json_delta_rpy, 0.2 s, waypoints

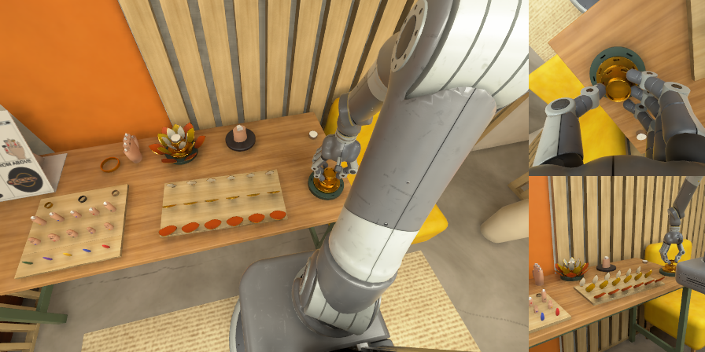R 441 -169 90, 0 0 -100, 49 87 0, 40, tips 0 -30 176, 30 24 177, 0 33 178, -30 24 177. Base. Head -10 56. Camera 10 144 771, 55 -10 -83, -17 -98 0

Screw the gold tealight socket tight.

{"arm": {"position": {"x": 1.4, "y": 1.8, "z": 0.1}, "rotation": {"roll": 0.0, "pitch": 0.0, "yaw": -26.5}, "grip": 0.17, "thumb": {"thumb_x": 0.0, "thumb_y": 8.0, "thumb_z": -2.4}, "index": {"index_x": 0.0, "index_y": -0.2, "index_z": 0.1}, "middle": {"middle_x": 0.0, "middle_y": -7.1, "middle_z": -1.3}, "ring": {"ring_x": 0.0, "ring_y": -0.1, "ring_z": 0.1}}, "head": {"pan": -0.1, "tilt": 0.0}}
